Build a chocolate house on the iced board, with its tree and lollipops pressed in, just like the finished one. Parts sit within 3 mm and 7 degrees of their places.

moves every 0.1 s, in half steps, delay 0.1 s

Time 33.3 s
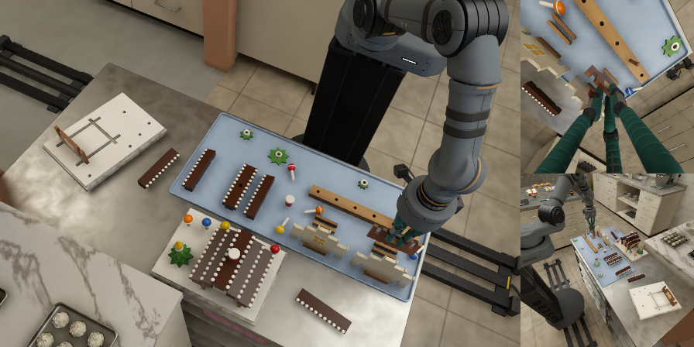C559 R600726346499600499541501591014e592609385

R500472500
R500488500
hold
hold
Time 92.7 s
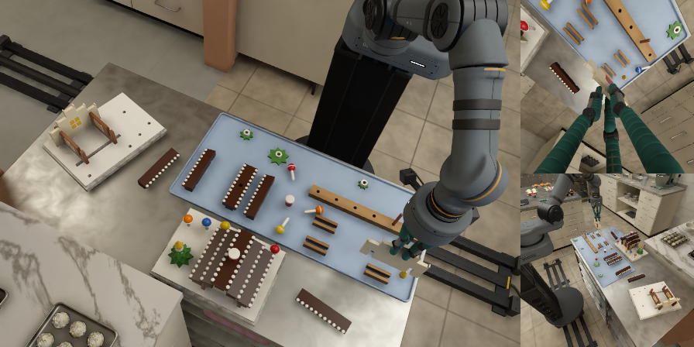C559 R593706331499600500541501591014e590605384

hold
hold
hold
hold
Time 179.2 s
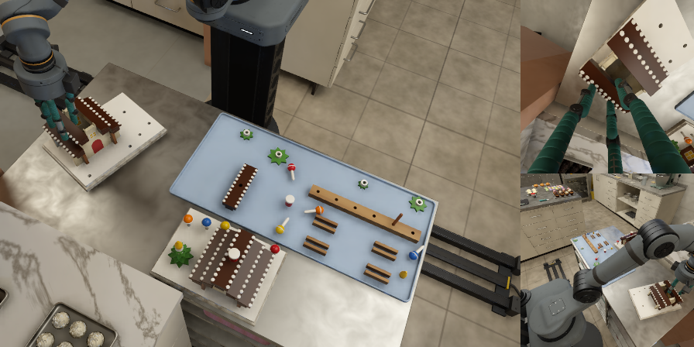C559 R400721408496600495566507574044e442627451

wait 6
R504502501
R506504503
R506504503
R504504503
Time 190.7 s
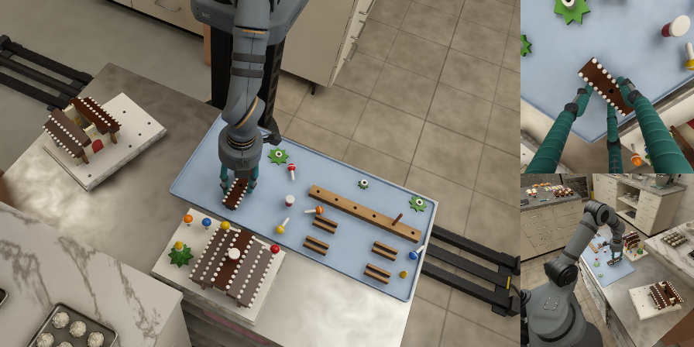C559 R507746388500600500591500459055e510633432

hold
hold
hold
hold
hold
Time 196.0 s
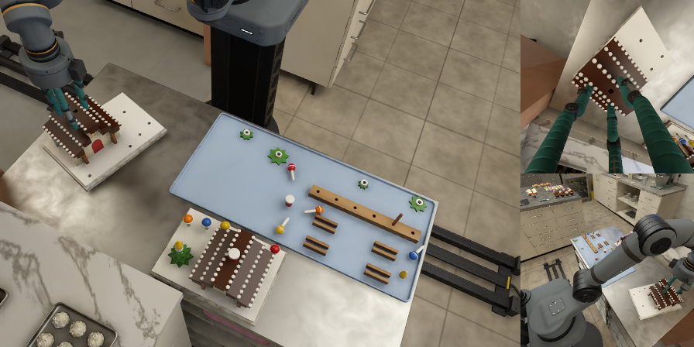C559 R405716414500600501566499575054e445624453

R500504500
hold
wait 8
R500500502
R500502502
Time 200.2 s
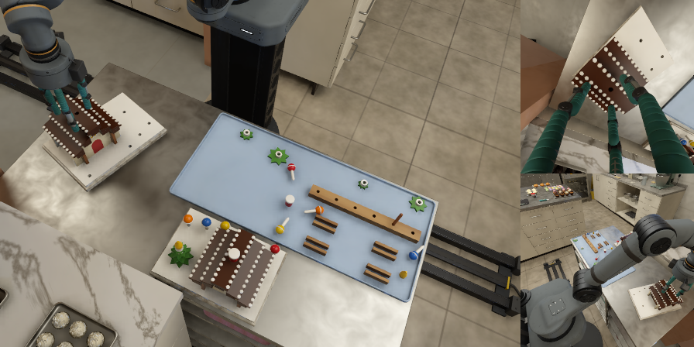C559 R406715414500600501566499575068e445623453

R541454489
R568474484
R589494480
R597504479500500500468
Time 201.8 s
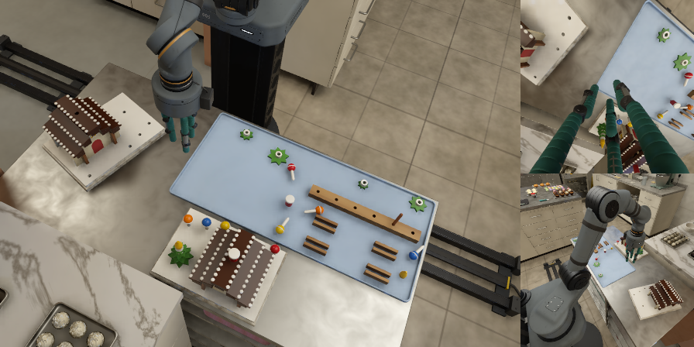C559 R476713397499600500566500575036e491614448

R592518472
R594520472
R596522473
R596522473
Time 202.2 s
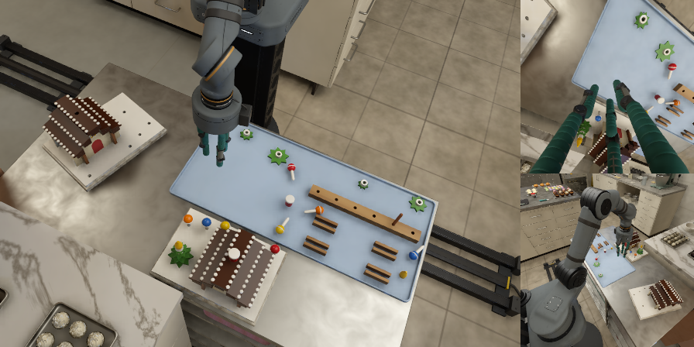C559 R499718390499600501566500575036e504619442

R594520472
R593518470
R591518470
R589518469
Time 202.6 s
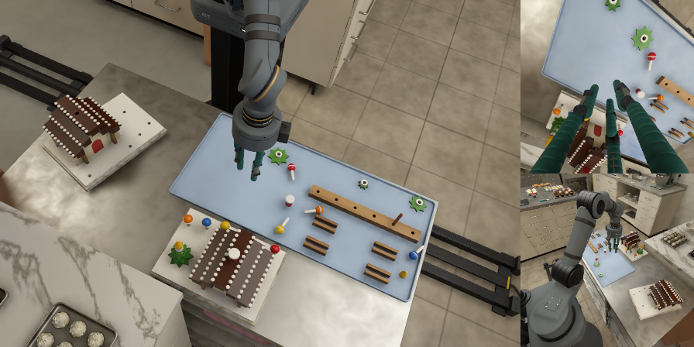C559 R519722384499600501566500575036e516625436

R587522469
R583528470
R560542480
R535552488
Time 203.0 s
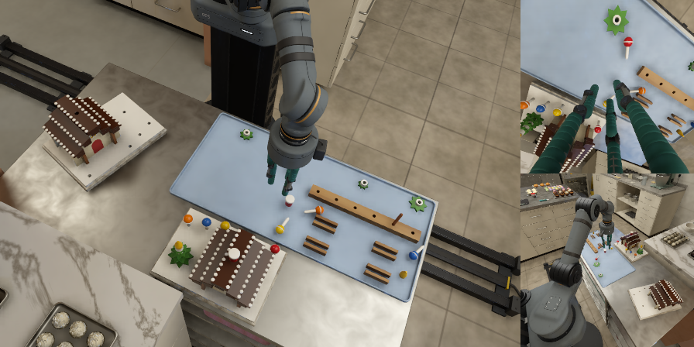C559 R538728378499600501566500575036e526635431

R513544494
R505532497
R500516500
hold
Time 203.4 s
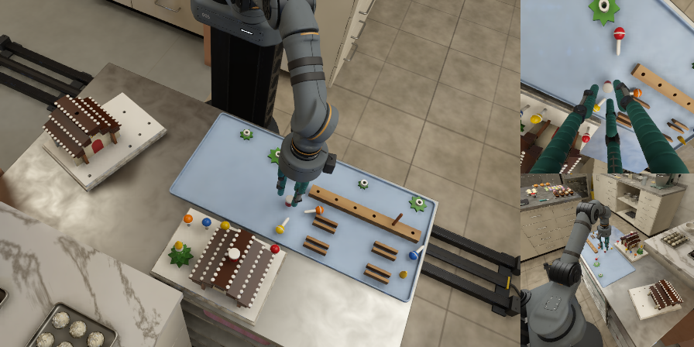C559 R541737377499600501566500575036e527639429

hold
hold
hold
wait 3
R502506498
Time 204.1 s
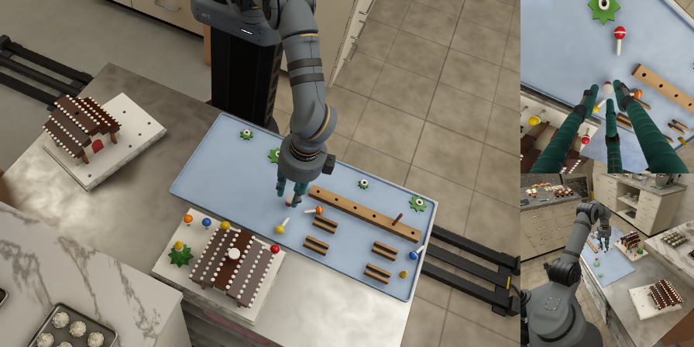C559 R541737377500600500566500575036e527638429

R502512498
R502516498500502502500
R502516498
R504516501
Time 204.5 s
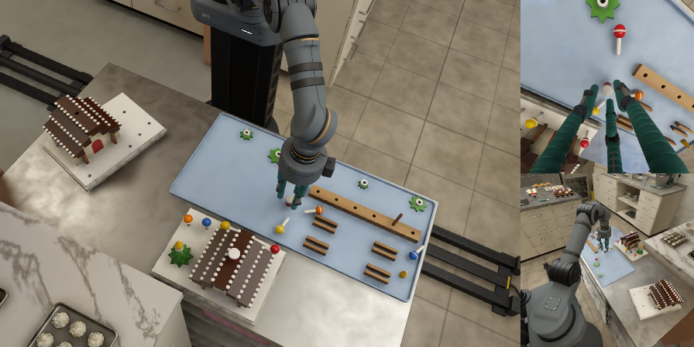C559 R541739377499600500566501575036e528640428

R502514500
R500508500
hold
hold
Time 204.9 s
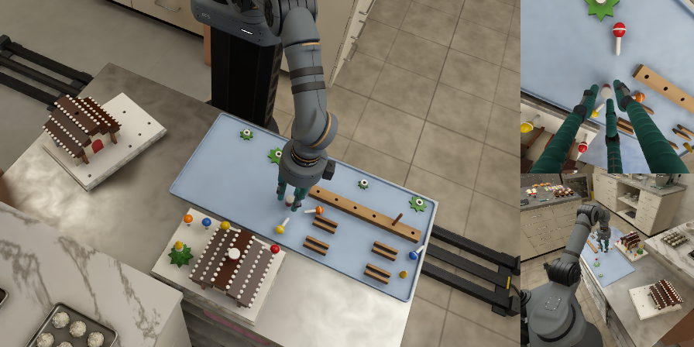C559 R541742377499600500566501575036e528641428

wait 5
R498500500
hold
R498500500
hold
hold
R500500500500500500482
hold
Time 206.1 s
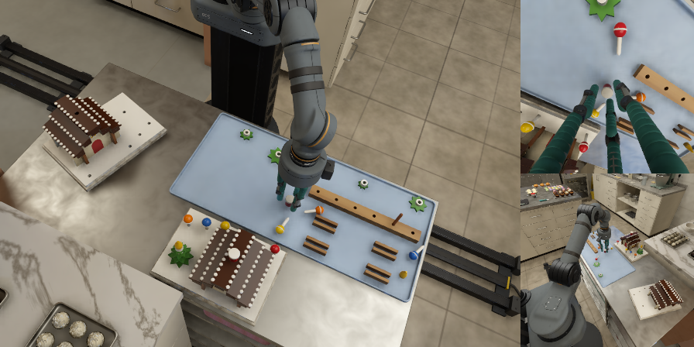C559 R541742377499600500566501575036e528641428

hold
hold
hold
hold
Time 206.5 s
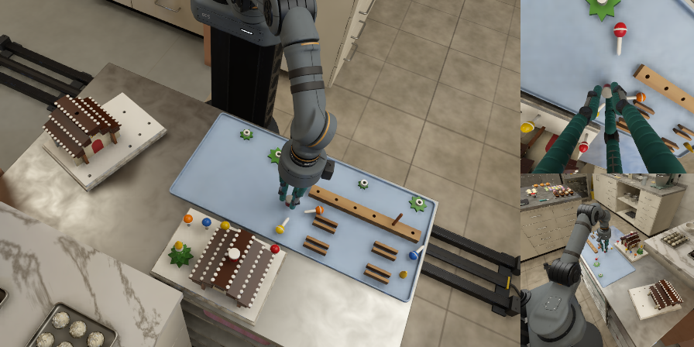C559 R541742377499600500566501575022e528641428

hold
hold
hold
hold
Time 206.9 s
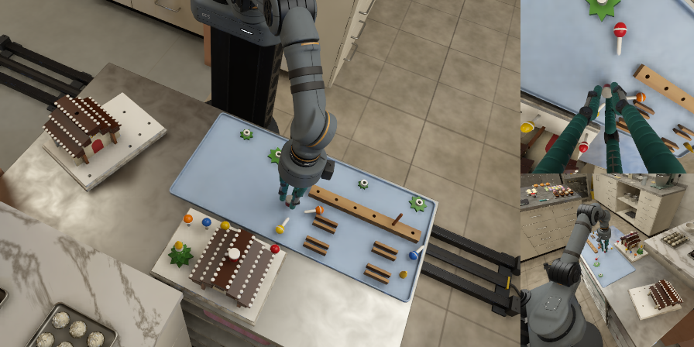C559 R541742377499600500566501575022e528641428

hold
hold
hold
hold
hold
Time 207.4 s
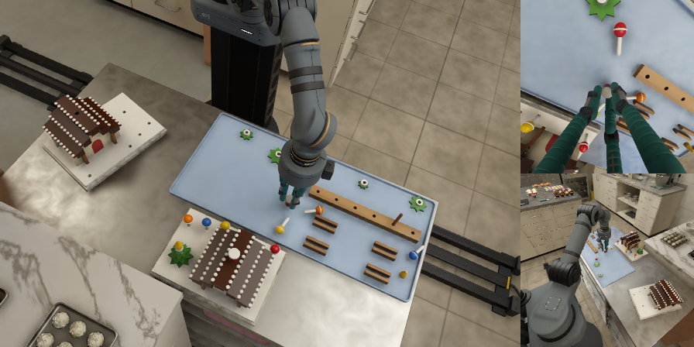C559 R541742377499600500566501575022e528641428

hold
hold
hold
hold
hold
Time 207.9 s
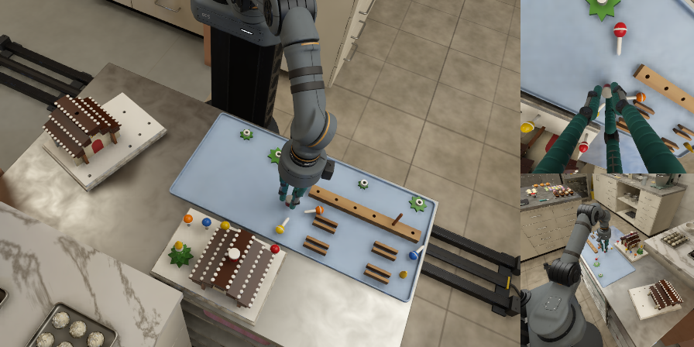C559 R541742377499600500566501575022e528641428

hold
hold
hold
hold
hold
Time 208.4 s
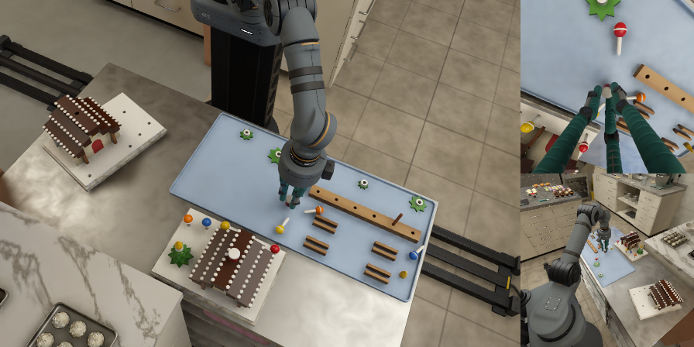C559 R541742377499600500566501575022e528641428

hold
hold
hold
hold
hold
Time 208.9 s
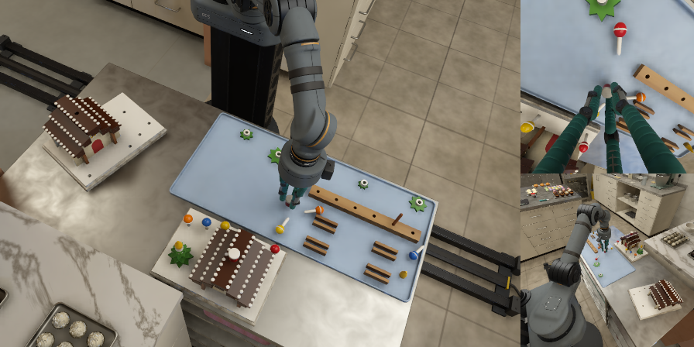C559 R541742377499600500566501575022e528641428

hold
hold
hold
hold
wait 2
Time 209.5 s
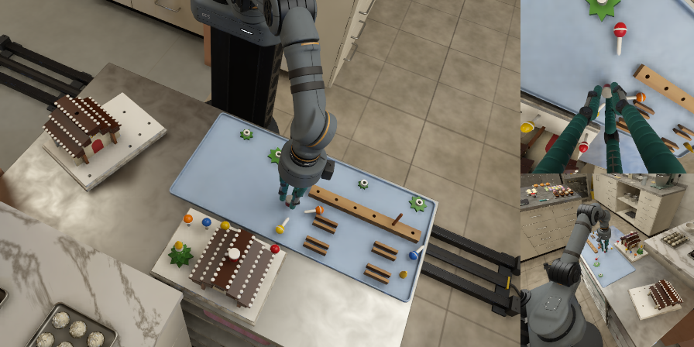C559 R541742377499600500566501575022e528641428

hold
hold
hold
hold
R500498500
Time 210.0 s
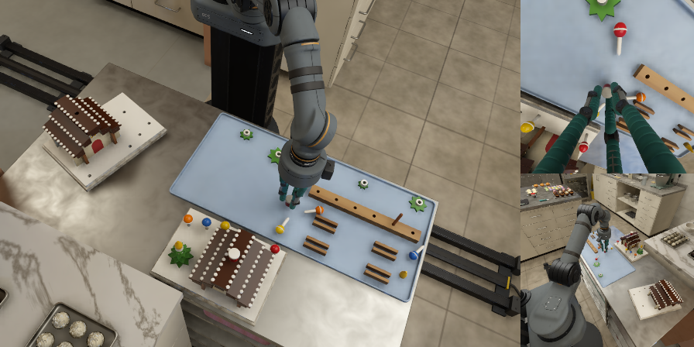C559 R541742377499600500566501575022e528641428

R500488500
R500474500
R500450500
R494432501
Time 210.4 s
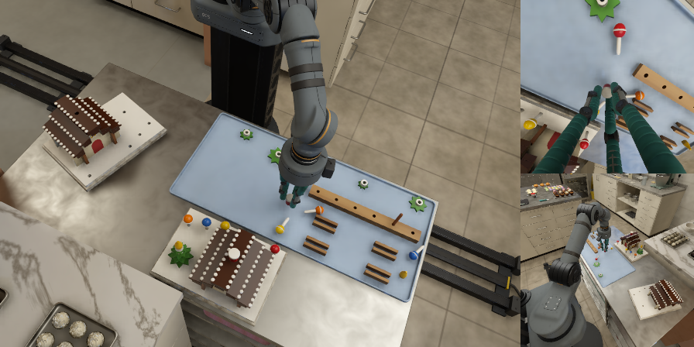C559 R541738377499600500566501575022e527638429

R472432507500506500500e484462521
R446444517502512498500
R423456523502516500500
R408464524502520500500
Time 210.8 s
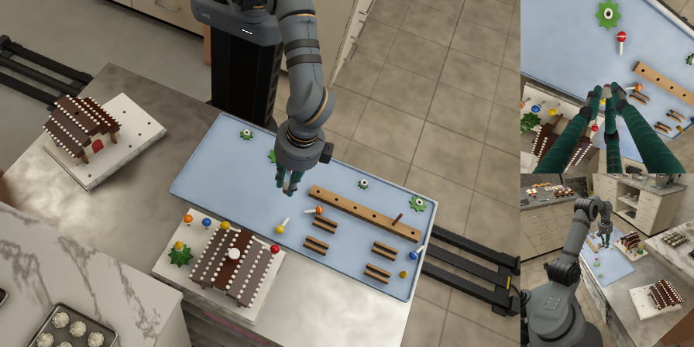C559 R533724379500600499570501571022e521629434

R410468526502520500500
R412468527502520500500
R411468529502520500500
R409470530502520500500
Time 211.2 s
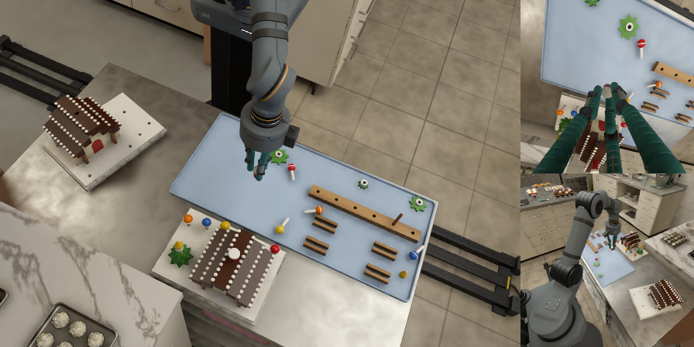C559 R516718383500600499579501561022e512622439

R407470530502520500500
R407468530502522500500
R408468528502522500500e461484525
R408470528502520500500
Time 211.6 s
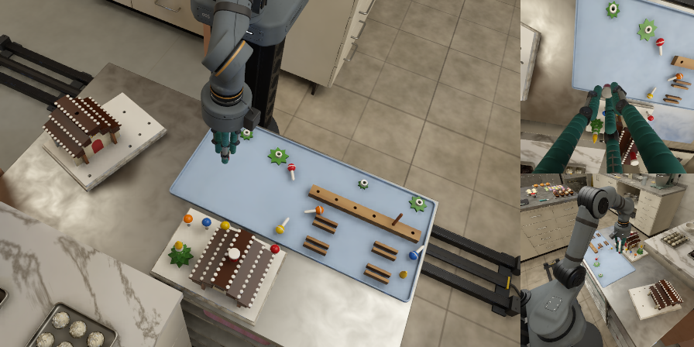C559 R494710391500600500589500546022e500615447

R408474526502518502500
R404478525502516502500
R404486527502514500500
R406494528502514500500
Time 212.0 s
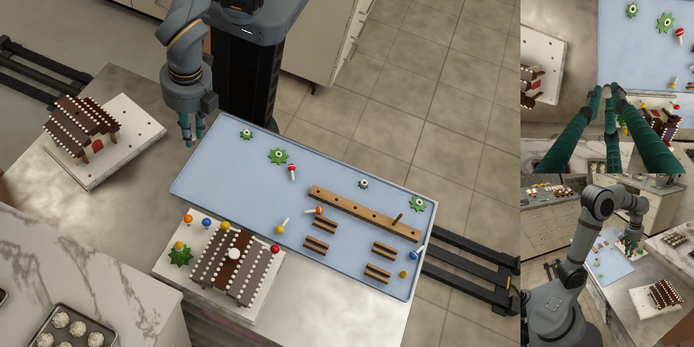C559 R473704396500600500594500534022e489613450

R406496528502512500500
R404496527500512502500
R403494529500512502500
R403494529502510502500
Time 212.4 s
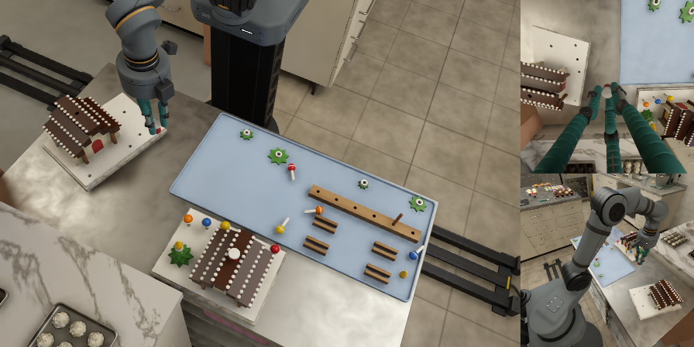C559 R455704402500600501596500526022e481613452

R404492527502510502500
R406494526502512500500
R406496526500512500500
R406498526500512502500
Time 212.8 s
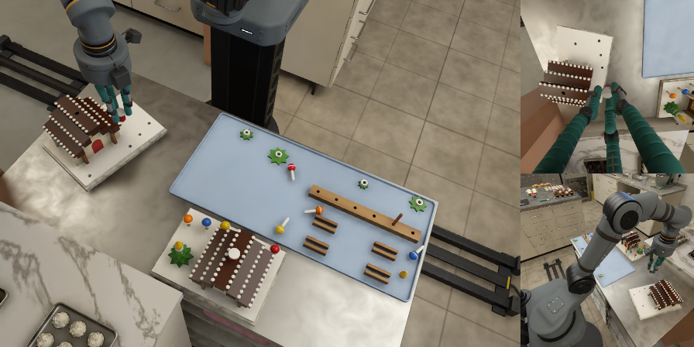C559 R432702408499600502599500517022e465615454

R406498528502512502500
R408498524502510502500
R423510521500508502500
R447522515500506502500
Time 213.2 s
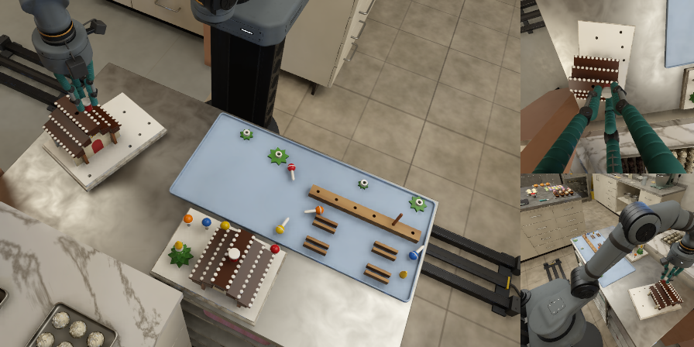C559 R414701413499600503600501510022e455618454

R474528508500504502500
R493526503
hold
R500504500
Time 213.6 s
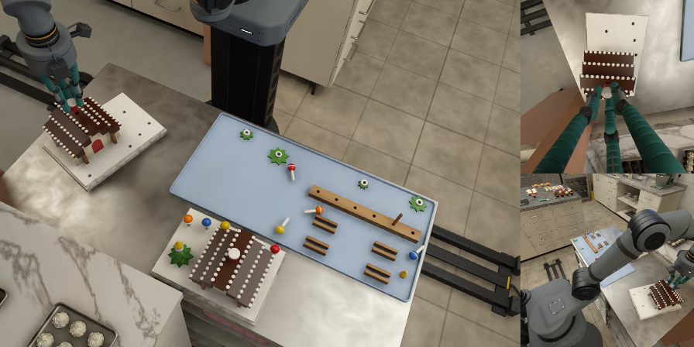C559 R407707416499600503600501507022e449621454

hold
hold
hold
hold
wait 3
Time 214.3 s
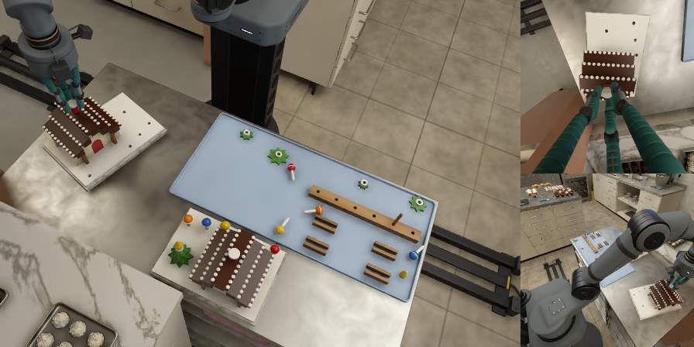C559 R407707416498600503600502507022e450621454

R500500502498500500500
R499502504496500499500
R499504504
R500506502
R500508500
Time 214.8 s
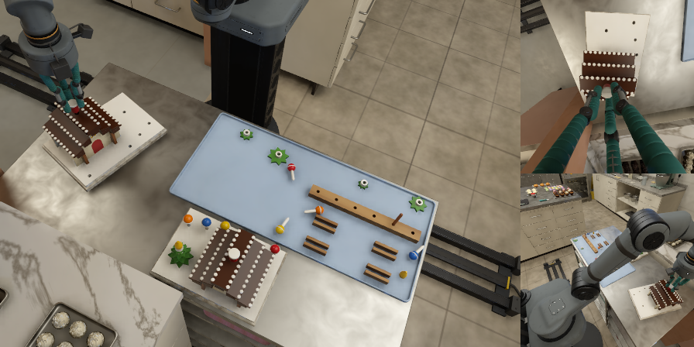C559 R407708416499600501600501507022e450620455

R500510500
hold
hold
hold
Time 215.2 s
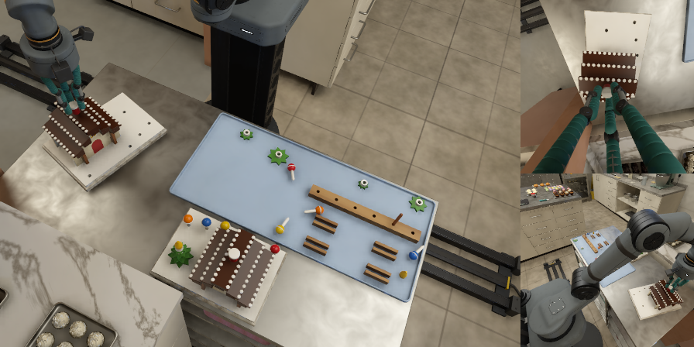C559 R407710416499600501600501507022e450621455

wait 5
R498502500
R498506500
R500508500
R500506500
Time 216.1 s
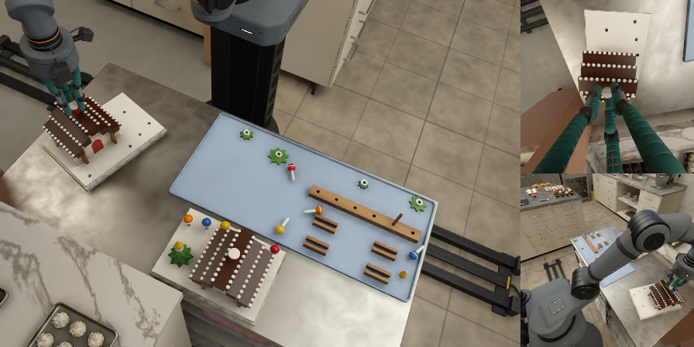C559 R407711416499600501600501507022e449621454

R500504500
R500506500
hold
hold
hold
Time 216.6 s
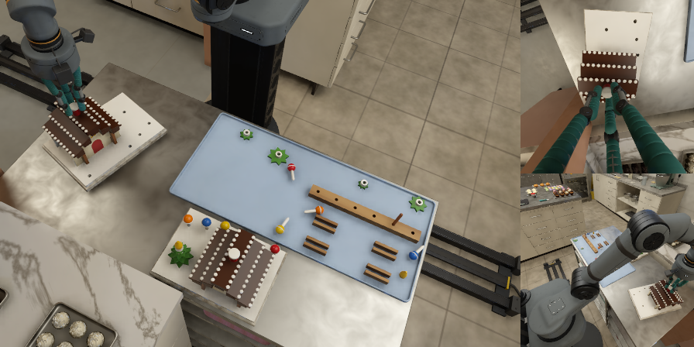C559 R407711416498600501600502507022e449621454

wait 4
R500502500500500498515
R500500500500500498512
hold
hold
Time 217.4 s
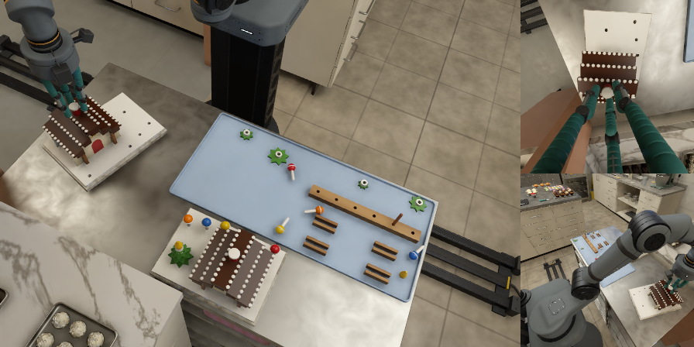C559 R407711416499600501600501507034e449621454

hold
hold
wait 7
R500488500
R502474500
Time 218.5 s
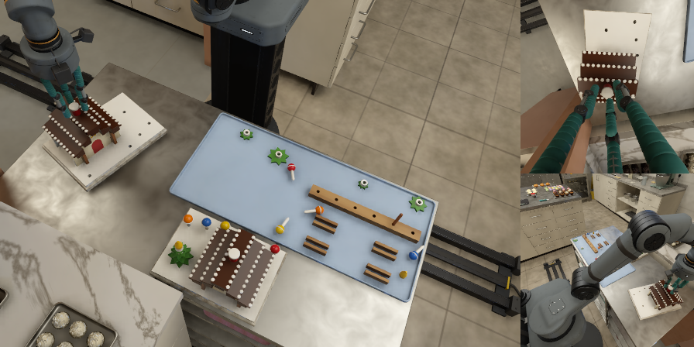C559 R407711416499600501600501507034e449621454

R508458499
R519450497
R546462492e542484506
R573482489
